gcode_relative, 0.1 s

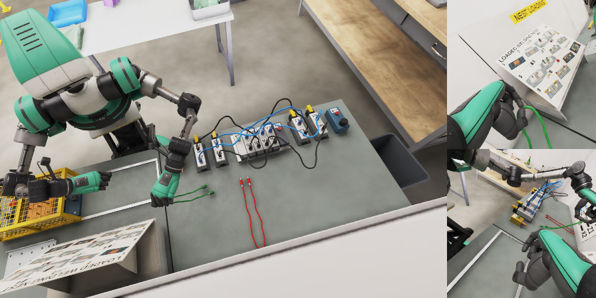R 427 -65 196, -26 3 -97, 12 99 0, 11, tips 17 28 106, 17 66 108, 6 43 74, -10 40 66, -21 39 59. L 656 142 244, 27 -33 -91, -58 70 -42, 0, tips 17 -38 107, 19 -53 108, 7 -45 63, -10 -43 56, -22 -42 51. Base. Camera 942 320 992, -44 13 -89, 45 89 -9

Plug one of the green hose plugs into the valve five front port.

T1 G91 G1 X0.0 Y0.0 Z0.0 A0.0 B0.0 C0.0 S11.3
T2 G91 G1 X-0.4 Y-1.1 Z3.5 A0.0 B0.0 C1.8 S0.0
